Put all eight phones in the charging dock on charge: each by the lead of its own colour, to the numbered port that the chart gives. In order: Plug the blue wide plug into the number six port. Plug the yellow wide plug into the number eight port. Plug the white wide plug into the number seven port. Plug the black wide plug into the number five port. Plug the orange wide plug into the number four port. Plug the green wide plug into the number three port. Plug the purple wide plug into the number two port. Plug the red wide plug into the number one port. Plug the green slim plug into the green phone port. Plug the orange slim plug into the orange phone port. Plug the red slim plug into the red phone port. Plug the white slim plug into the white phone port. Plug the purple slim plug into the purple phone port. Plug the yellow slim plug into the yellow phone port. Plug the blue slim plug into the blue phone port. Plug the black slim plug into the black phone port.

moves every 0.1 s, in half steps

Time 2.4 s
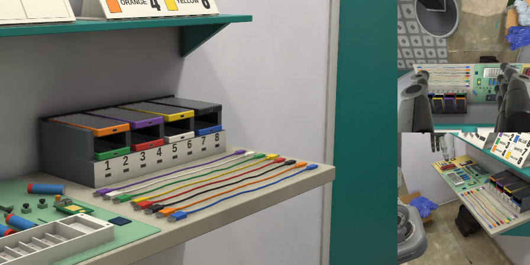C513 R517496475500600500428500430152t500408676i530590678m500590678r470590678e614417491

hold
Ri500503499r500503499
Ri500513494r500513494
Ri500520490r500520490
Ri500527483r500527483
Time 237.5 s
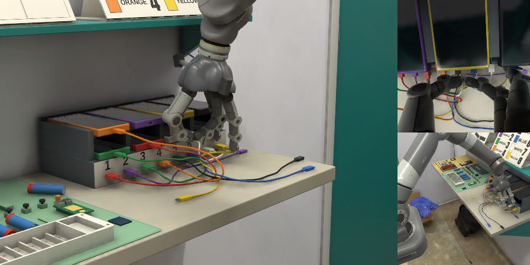C513 R495574565476596513576510564004t500485659i530595676m500512661r470595676e571448504

R491498510
R491498510
hold
hold
hold
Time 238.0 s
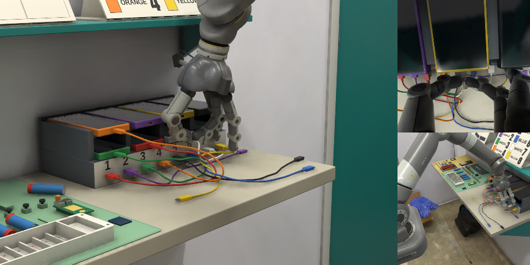C513 R494574565476596513577510564004t500485659i530595676m500512661r470595676e571448505

R499500503
R502500499t500509494i500508496m500486491r500508496
Rt500501497i500511495m500497496r500520489
R504500498501498497500t500496499i500526484m500505499r500523486
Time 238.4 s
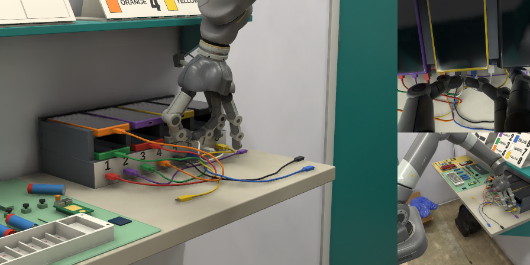C513 R494574565476596513576510564005t500484658i530604672m500512660r470608669e571448504

R509500492506498493500t500495500i500517489m500506500r500519487
R513500486508496488500t500495500i500515488m500506501r500512490e483506455
R510504489509494485500t500497500i500509493m500503501r500507494e473518448
R506508498510494487500t500499500r500504497e473524457
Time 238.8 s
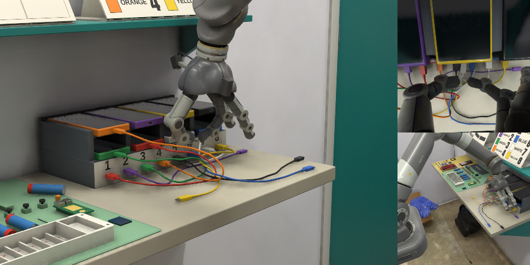C513 R497574563484597518574500567015t500480658i530624657m500518660r470623658e568450497

R502506504508496492500e483516475
R501502502
hold
hold
Rt500505500m500496500
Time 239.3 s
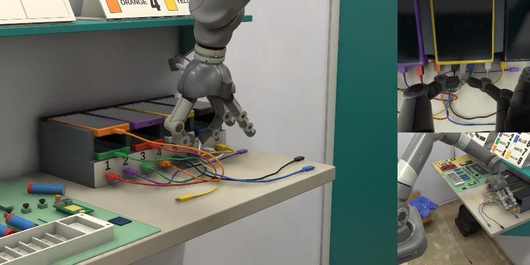C513 R497575564486597520574497568015t500480658i530624657m500518660r470625657e566452493

R502500499m500495500
Rt500505500m500495500
Rt500504500m500495500
Rt500504500m500495500
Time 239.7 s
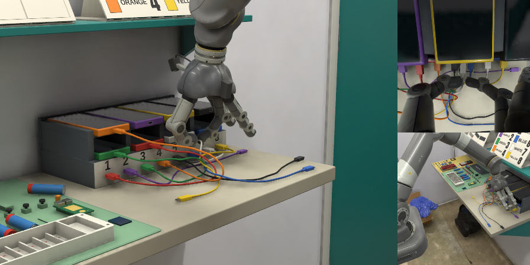C513 R497575564486597520574497568004t500485658i530624657m500513660r470625657e566451493

Rt500504500m500495500
Rt500504500m500495500
R497498503t500504500m500494500
R492496508t500505499m500494499
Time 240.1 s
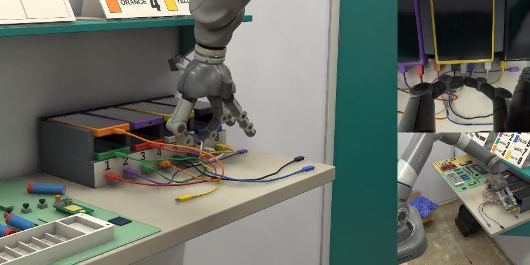C513 R497575564486597520574497568000t500488659i530624658m500509662r470625657e566452493

R491496508t500502498m500496497
R490496511t500503498i500498502m500496497r500497502
R488498514i500497503r500496503
R488498514i500497503r500495504
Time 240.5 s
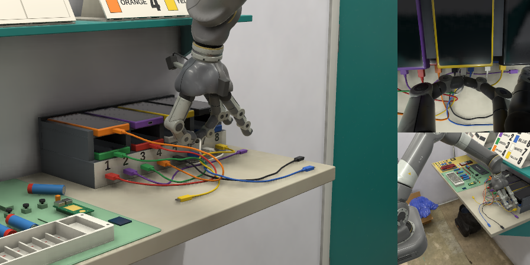C513 R496574565486597520573496568000t500488659i530623659m500509661r470622659e565453494

R488500512i500497502r500495504
R488498512r500495504
hold
hold
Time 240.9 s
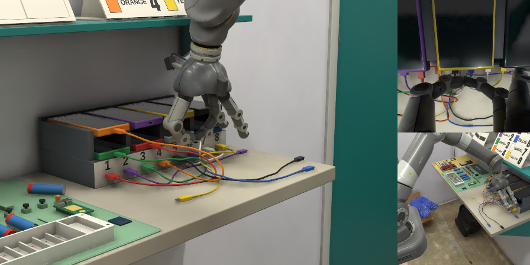C513 R495574565486597520573496568000t500488659i530615665m500509661r470617663e564453495

R494496507
R501498502
R500498500
hold
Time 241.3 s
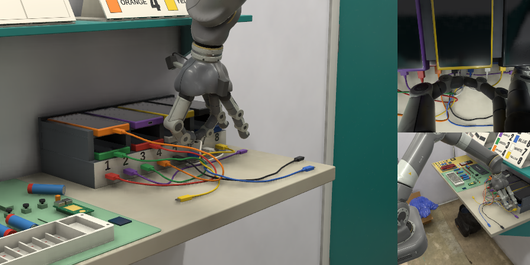C513 R496574565486597520574497568000t500488659i530614666m500509661r470616664e565452494

hold
R501500502
Ri500505496
R500500500t500499499i500509493m500499499r500502499
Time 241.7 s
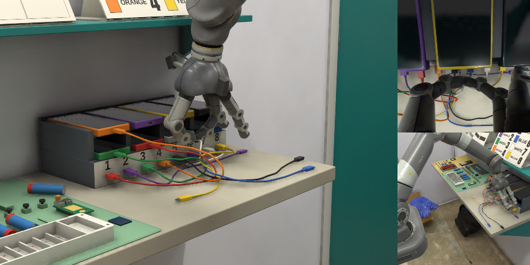C513 R496574565486597520574497568000t500488659i530614666m500509661r470616664e565452494

R502500499t500493500m500507499r500506496
R505498496t500489499i500509492m500512499r500508494
R508494492t500490499i500505496
R517476484i500504496m500507500
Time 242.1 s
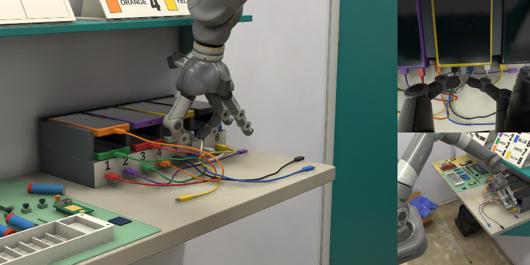C513 R497574564486597520574497568016t500479658i530622659m500519660r470623658e566451493

R530458474497504499500
R547452473492520497500
R557460480488538497500
R559480496482558494500
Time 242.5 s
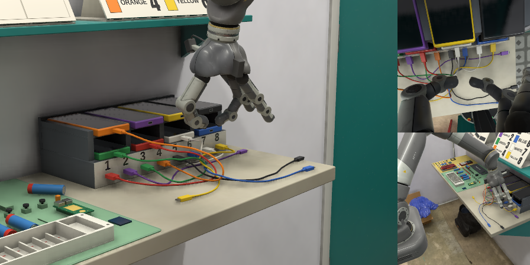C513 R506564559489598517583499556021t500477657i530625657m500521660r470624657e572443488

R557498510477574492500
R554510518475578493500
R553512521473578494500
R552512525474578496500
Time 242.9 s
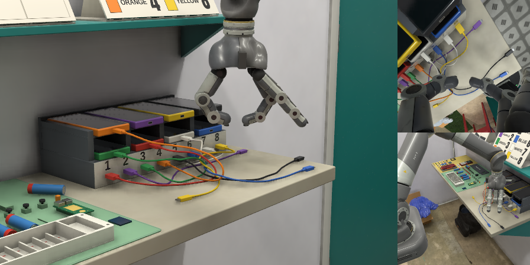C513 R519565561499600503600501500021t500477657i530625657m500522660r470625657e571445493

R549514533476576499500
R548520540477574503500
R546522546479572507500
R542526552481572511500
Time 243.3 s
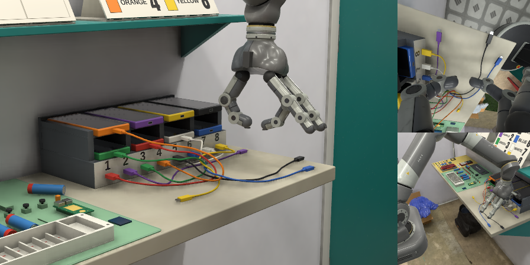C513 R529569570494599487584498445021t500477657i530625657m500522660r470625657e572447505

R537528556481570512500
R536532559482568514500
R526530561485566515500
R489522561490552513500
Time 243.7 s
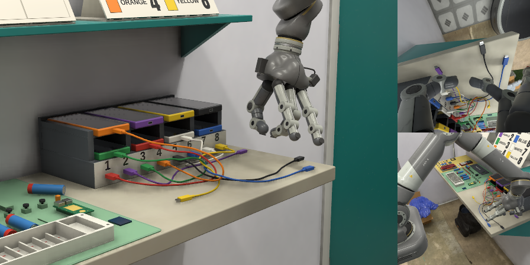C513 R536576582475595482544494410022t500477657i530625657m500522660r470625657e575450519

R451514558494532507500
R442508542497516503500
R454504524
R476498510
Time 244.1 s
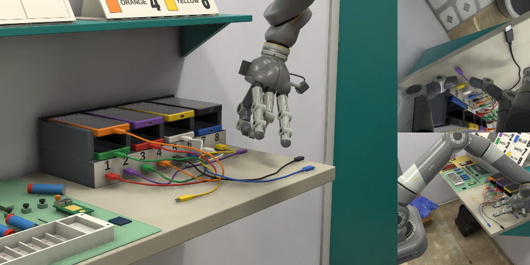C513 R525578592470594483529492405022t500477657i530625657m500522660r470625657e573458526

R491498504
hold
R500500500
hold
